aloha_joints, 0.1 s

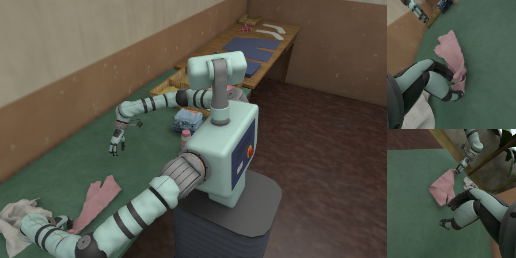R joints 74 30 -64 71 117 -70 -25, 530 16 120, 0 0 -100, -1 100 0, 34, tips 12 16 105, 17 63 106, 3 63 106. L joints 33 67 -37 70 135 -76 -61, 472 414 28, 0 0 -100, -32 95 0, 36, tips 13 -15 104, 17 -64 105, 4 -64 105. Torso joints 257. Base. Camera -249 737 1016, 37 -71 -60, -88 -48 2
[0.571, 1.172, -0.640, 1.222, 2.349, -1.323, -1.067, 0.45, 0.013, -0.015, 0.104, 0.017, -0.064, 0.105, 0.004, -0.064, 0.105, 1.291, 0.516, -1.108, 1.239, 2.035, -1.220, -0.441, 0.43, 0.012, 0.016, 0.105, 0.017, 0.063, 0.106, 0.003, 0.063, 0.106, 0.257, 0.000, 0.000, 0.000]

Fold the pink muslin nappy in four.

[0.589, 1.214, -0.656, 1.236, 2.392, -1.338, -1.059, 0.44, 0.013, -0.015, 0.104, 0.017, -0.064, 0.105, 0.004, -0.064, 0.105, 1.291, 0.515, -1.109, 1.238, 2.035, -1.220, -0.442, 0.43, 0.013, 0.016, 0.105, 0.017, 0.063, 0.106, 0.003, 0.063, 0.105, 0.257, 0.000, 0.000, 0.000]
